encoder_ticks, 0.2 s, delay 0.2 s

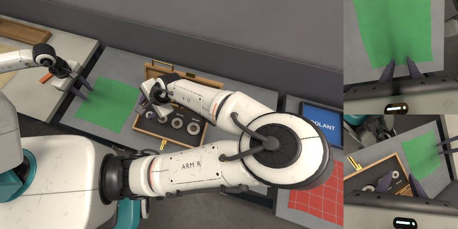R joints 3 134 -9 141 -39 35 78, 308 -231 116, 15 38 -91, 81 47 33, 58. L joints 99 25 -104 96 -80 77 -46, 452 68 36, -3 -6 -100, -91 42 0, 42. Torso joints 329. Base. Camera 40 -325 725, 36 -1 -93, -8 -100 -1
2081,3578,1943,3652,1604,2450,2932,58,3177,2329,870,3138,1141,2926,1528,42,329,0,0,2048

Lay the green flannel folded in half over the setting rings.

2002,3567,2064,3644,1536,2465,2888,58,3177,2329,870,3138,1141,2925,1529,42,329,0,0,2048
